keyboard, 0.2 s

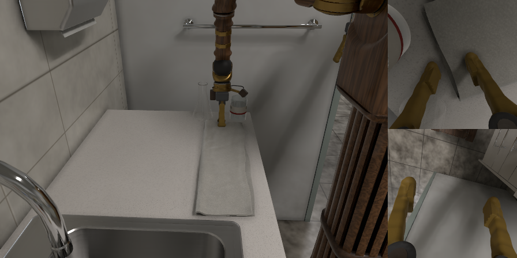R 562 282 1043, 0 100 -1, -100 0 6, 100. L 104 518 1032, 1 99 -16, -6 -16 -98, 39. Camera 538, 0 47 88, 100 1 0

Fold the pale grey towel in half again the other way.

L> x2
